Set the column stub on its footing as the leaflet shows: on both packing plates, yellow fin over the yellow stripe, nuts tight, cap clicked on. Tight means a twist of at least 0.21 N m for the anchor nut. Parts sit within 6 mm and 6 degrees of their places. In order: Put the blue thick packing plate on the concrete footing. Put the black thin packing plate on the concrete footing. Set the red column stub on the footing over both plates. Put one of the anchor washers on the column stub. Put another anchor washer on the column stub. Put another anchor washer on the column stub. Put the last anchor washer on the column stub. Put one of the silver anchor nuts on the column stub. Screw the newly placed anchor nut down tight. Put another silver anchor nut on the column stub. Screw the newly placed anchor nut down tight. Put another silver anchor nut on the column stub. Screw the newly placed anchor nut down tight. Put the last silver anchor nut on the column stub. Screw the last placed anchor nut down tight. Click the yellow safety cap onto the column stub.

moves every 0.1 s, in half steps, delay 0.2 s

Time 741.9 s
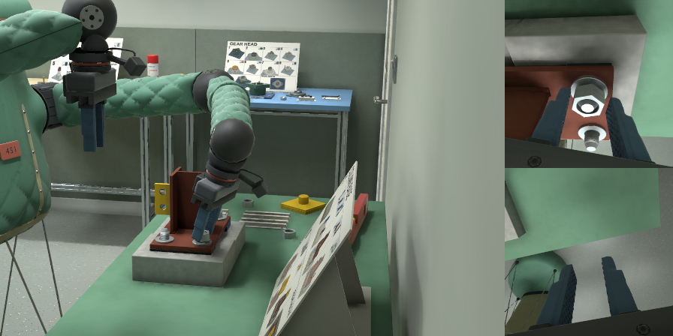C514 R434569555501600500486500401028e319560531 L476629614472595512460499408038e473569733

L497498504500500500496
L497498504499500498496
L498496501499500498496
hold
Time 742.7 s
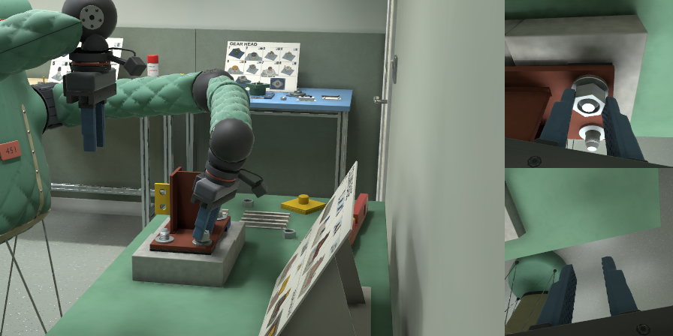C514 R434569555501600500486500401028e319561531 L476629614472595512459500409029e473569733

L499496503500532500500
L498496501500538500500
L498496501500540500500
L499498503498540501500
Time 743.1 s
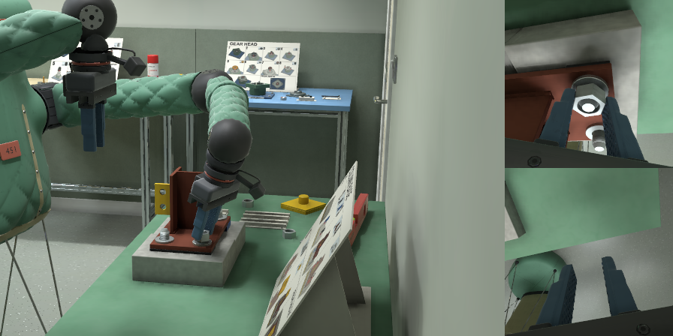C514 R434569555501600500486500401028e319561531 L476629614474595517446500416029e473569731

L499498503498540501500
L499498503500540500500
L499498503500540500500
L499498503498540501500
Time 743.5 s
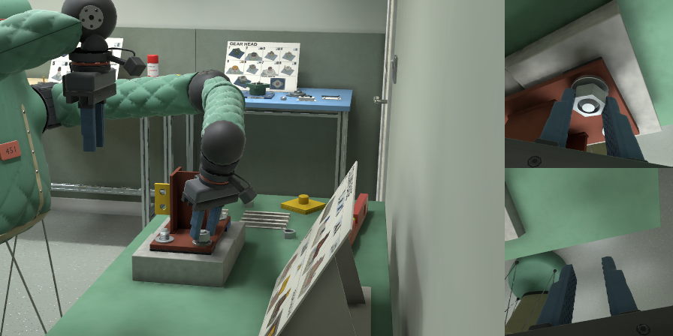C514 R434569555501600500486500401028e319560531 L476629614481595524421500439029e471568727

L499498503498540501500
L499498503500540500500
L499498503500540500500
L499498503498540501500
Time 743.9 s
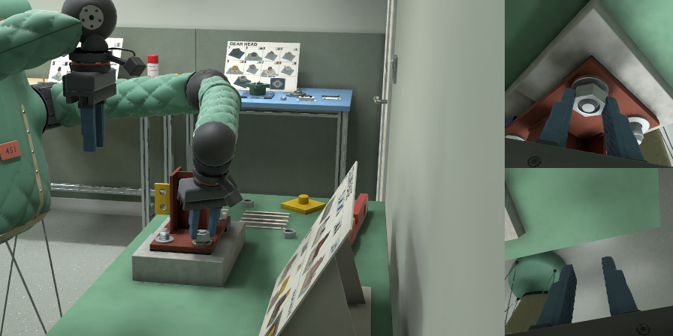C514 R434569555501600500486500401028e319560531 L476629614488595528408500462029e470568725

L499498503500540500500e489496483
L499498503500540500500
L499498503500540500500
L499498503500540500500
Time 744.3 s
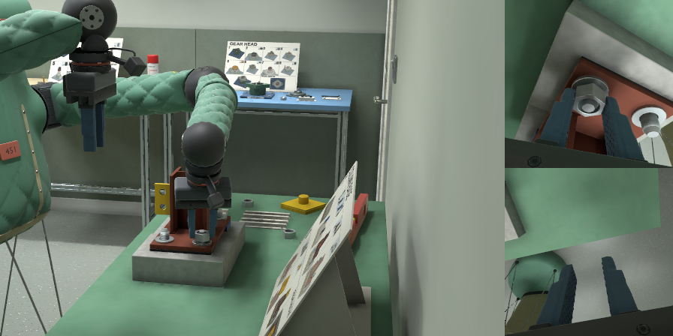C514 R434569555501600500486500401028e319560531 L476629614497595531400500490029e469566724

L499498503500538500500
L499498503500540500500
L499498503498540501500
L499498503500540500500
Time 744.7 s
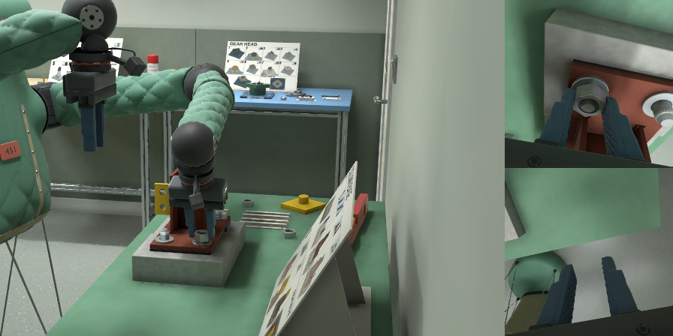C514 R434569555501600500486500401028e320560531 L476629614506595530402500520029e469564724

L499498503500540500500
L499498503500540500500
L498498501500538500500
L499498503498540501500
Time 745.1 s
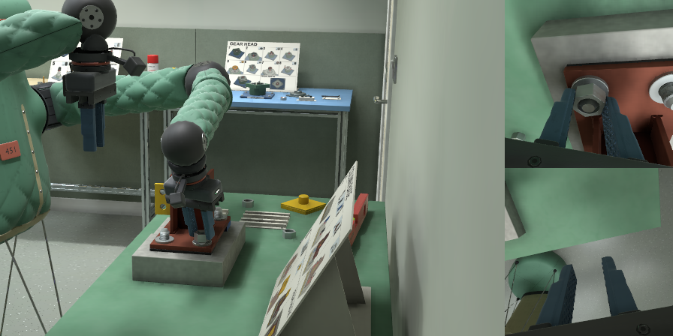C514 R434569555501600500486500401028e320560531 L476629614515595527412500548029e469563726

L499498503498540501500
L499498503500538500500
L499498503500536500500
L498498501500524500500
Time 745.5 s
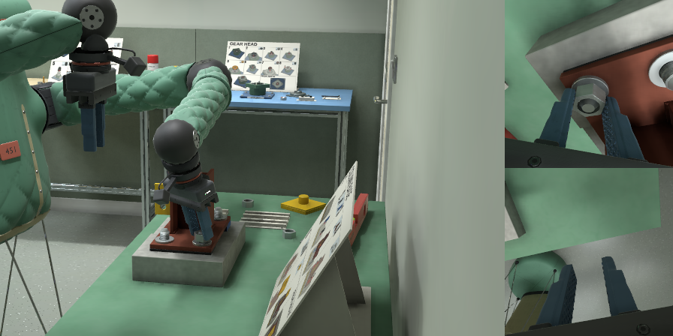C514 R434569555501600500486500401028e320560531 L476629614522595521430500572029e470562729

hold
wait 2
L499498503500500500514
hold
hold
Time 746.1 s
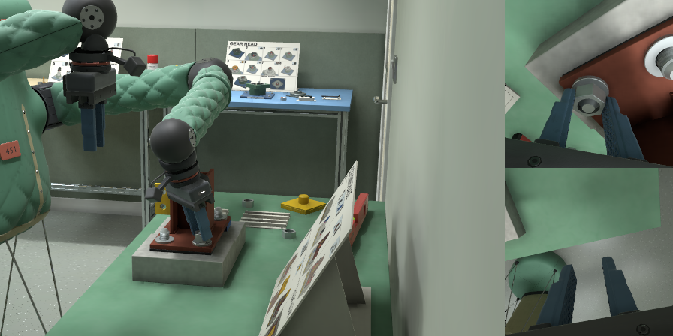C514 R434569555501600500486500401028e320561531 L476629614525595518441500581029e471561730

hold
L497496504500490500500
L497496504500474500500
L498496501499464498500
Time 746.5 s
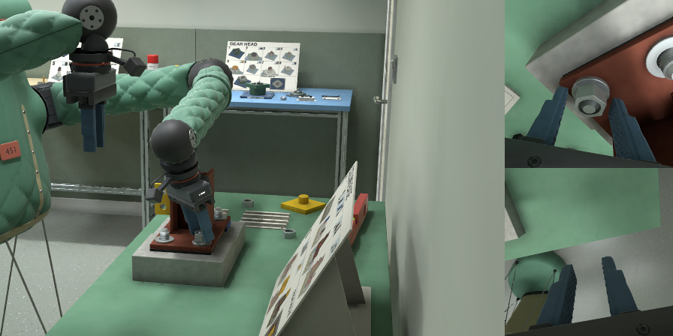C514 R434569555501600500486500401028e319561531 L476629613525595518441500581043e471561730

L498496501499460498500
L496496502500460500500
L497498504498460501500
L497498504500460500500
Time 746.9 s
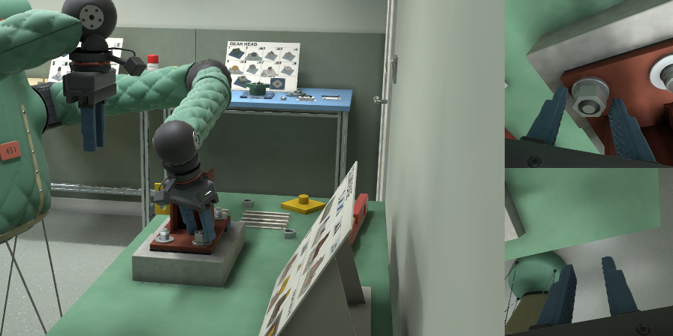C514 R434569555501600500486500401028e319560531 L476629613520595523424500565043e470562728

L499496503500460500500
L496496502500460500500
L497498504500462500500
L497498504500462500500
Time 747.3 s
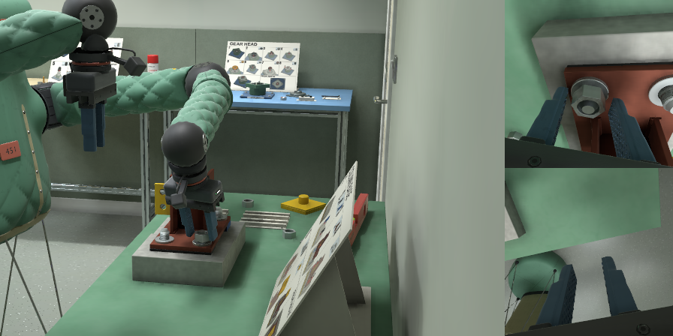C514 R434569555501600500486500401028e320560531 L476629614512595528408500539043e469564725

L497496504500460500500
L499496503500460500500
L499496503500460500500
L499496503500460500500
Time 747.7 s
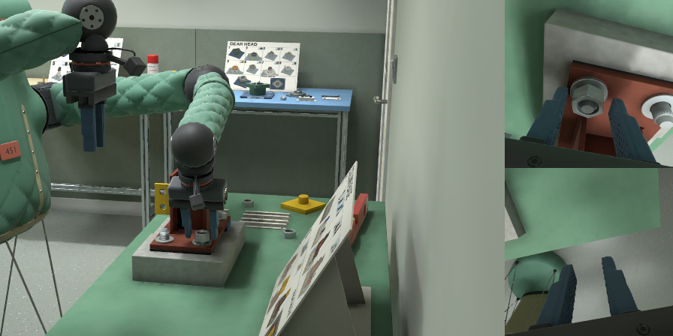C514 R434569555501600500486500401028e319560531 L476629614503595530401500511043e469565724

L497496504500460500500
L497496504498460501500
L499496503497460499500
L499496503500460500500
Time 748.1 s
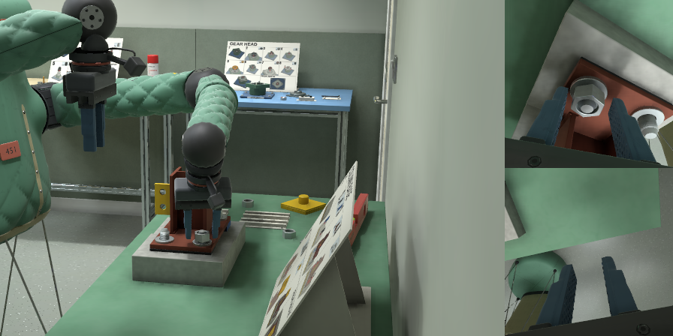C514 R434569555501600500486500401028e319560531 L476629614494595530402500481043e469567724

L497496504500460500500
L496498502500462500500
L498498501500460500500
L499496503500462500500
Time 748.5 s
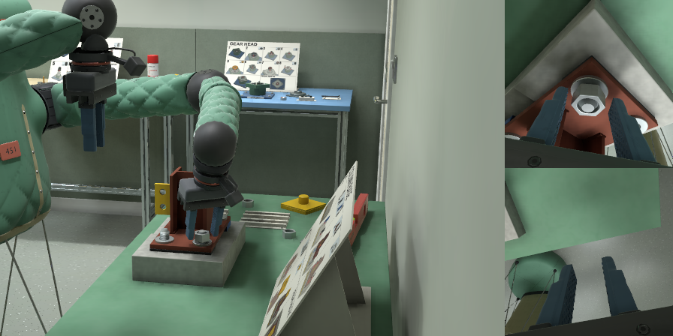C514 R434569555501600500486500401028e319560531 L476629614484595526414500449043e471568727

L502496504500460500500
L499496503500460500500e500510496
L499498503498460501500
L496496502498460501500
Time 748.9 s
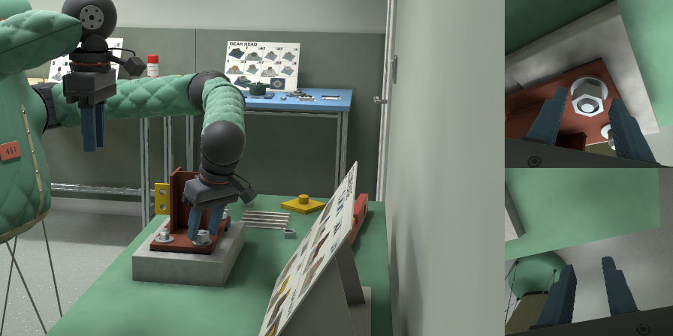C514 R434569555501600500486500401028e319561531 L476629614478595522429500429043e472569728

L497498504500462500500
L499496503500470500500
L499496503500484500500
hold
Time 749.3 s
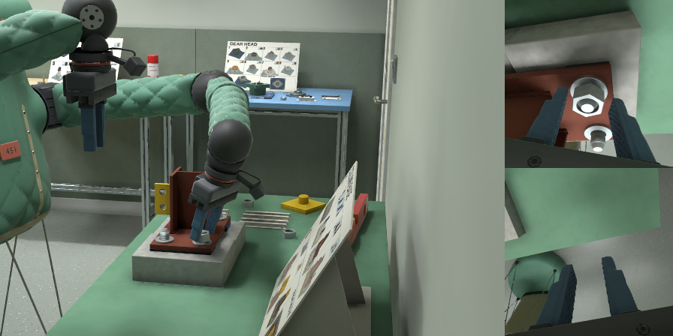C514 R434569555501600500486500401028e319561531 L476629614473595514453500412043e473569732

L498498501
hold
L497498504500500500496
hold
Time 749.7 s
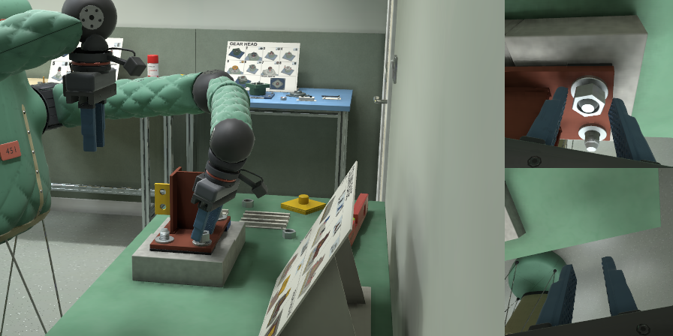C514 R434569555501600500486500401028e319561531 L476629614472595512460500409043e473569733

L497496504500498500500
L499496503500498500496
L499496503
L497496504499500498496
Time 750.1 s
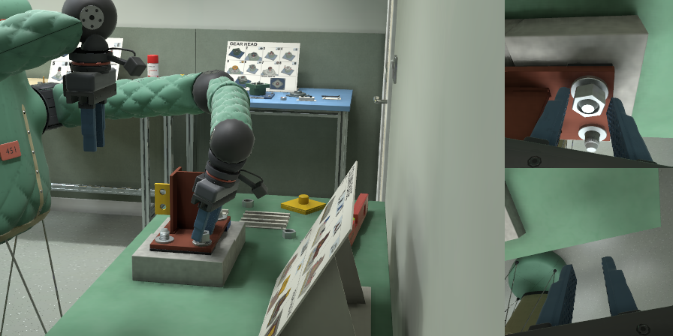C514 R434569555501600500486500401028e319561531 L476629614472595512460500408039e473569733

hold
L499496503498500501496
hold
L499498503500500500496
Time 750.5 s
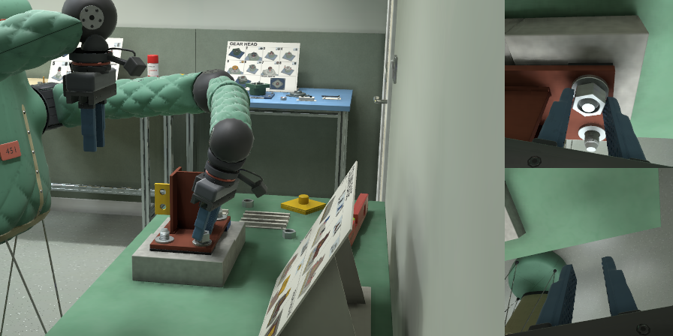C514 R434569555501600500486500401028e319561531 L476629614472595512460500408031e474569734

hold
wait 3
L499498503500516500500
L499498503500534500500
L499498503500540500500
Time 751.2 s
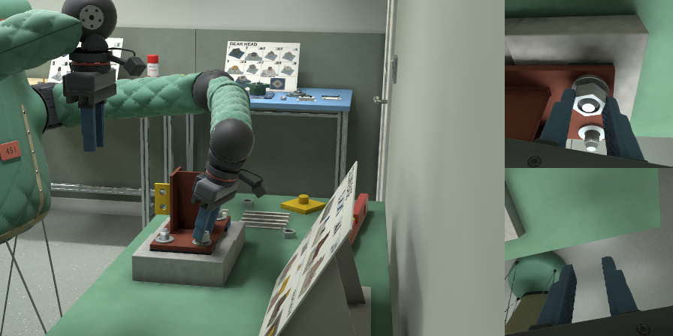C514 R434569555501600500486500401028e319561531 L476629614472595512460500408029e474569734

L499498503499540498500
L499498503499540498500
L499498503500540500500
L499498503500540500500
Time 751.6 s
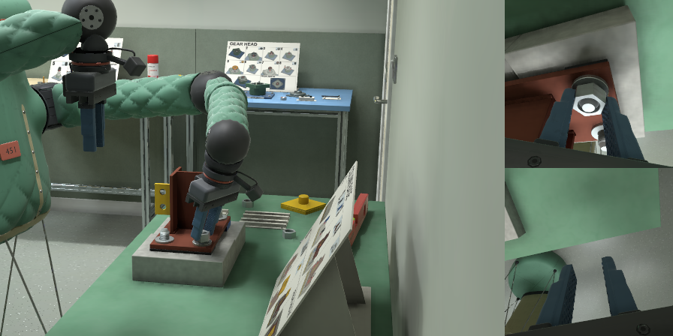C514 R434569555501600500486500401028e319561531 L476629614477595520435500424029e472569729

L499498503500542500500
L499498503500542500500
L499498503500540500500
L499498503500540500500
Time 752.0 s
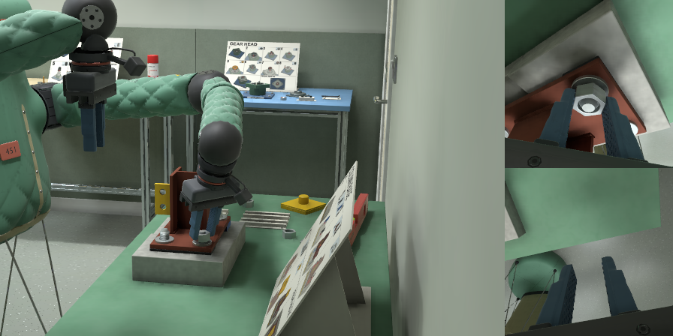C514 R434569555501600500486500401028e320561531 L476629614483595525417500444029e471569727

L499498503500540500500
L499498503500540500500
L499498503500540500500
L499498503500540500500
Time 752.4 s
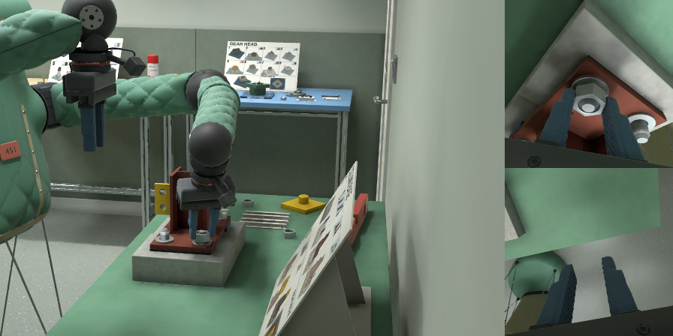C514 R434569555501600500486500401028e320560531 L476629614491595529404500471029e470568725

L499498503498540501500
L498498501498540501500
L498498501500540500500e492496488
L499498503500538500500
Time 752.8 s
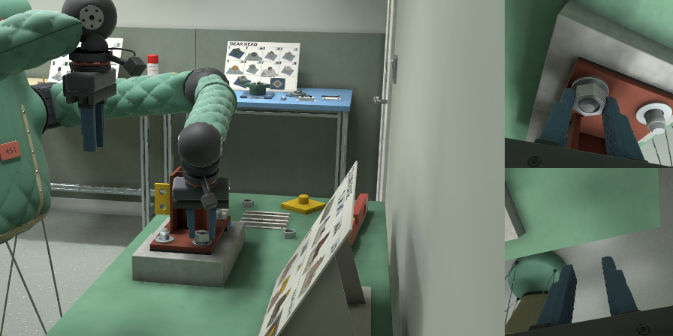C514 R434569555501600500486500401028e320560531 L476629614500595531400500501029e469567724

L499498503500540500500
L499498503500540500500
L498498501500540500500
L498498501500540500500
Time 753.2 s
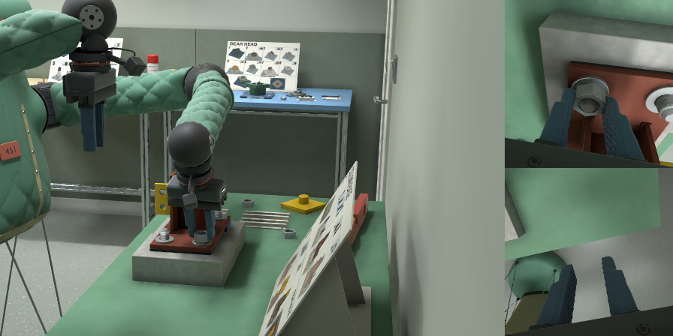C514 R434569555501600500486500401028e320561531 L476629614510595529406500534029e469564725

L498498501500538500500
L498498501498540501500
L498498501498540501500
L498498501500538500500
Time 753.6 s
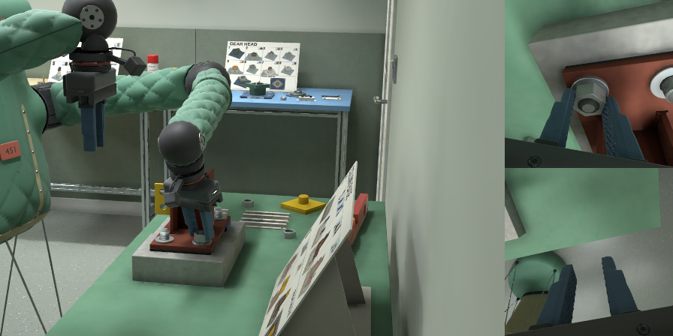C514 R434569555501600500486500401028e320561531 L476629614517595526418500557029e470563727

L498498501500538500500
L498498501498524501500
hold
hold
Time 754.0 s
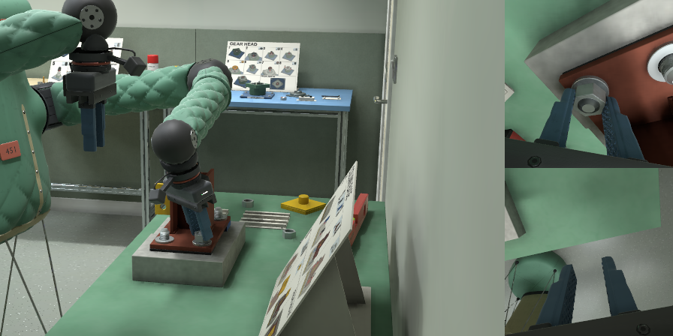C514 R434569555501600500486500401028e320561531 L476629614524595520438500578029e471562730

L499496503500500500500
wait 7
L499496503500500500514
hold
hold
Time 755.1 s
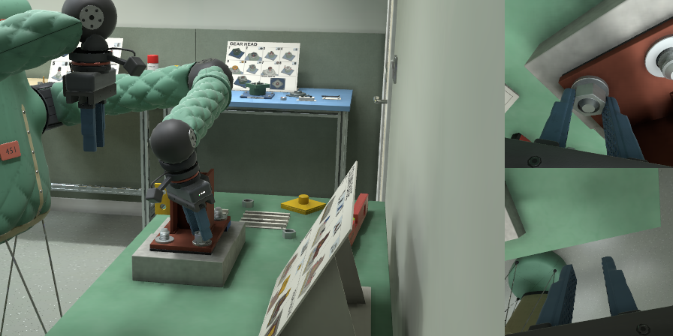C514 R434569555501600500486500401028e319561531 L476629614524595518441500581029e471562730

hold
hold
L497498504500488500500
L497498504497472499500
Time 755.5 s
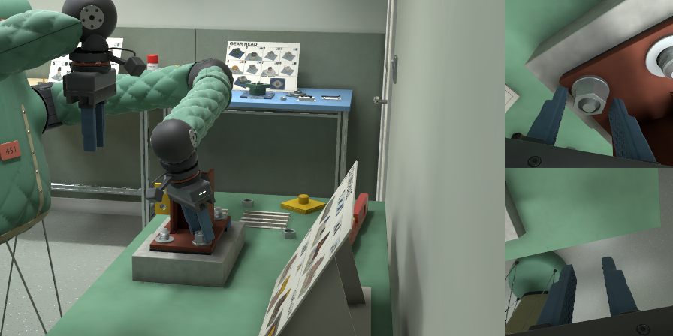C514 R434569555501600500486500401028e320560531 L476629614524595519441499581043e471562730

L498498501497462499500
L498498501500460500500
L496498502500462500500
L497496504500462500500
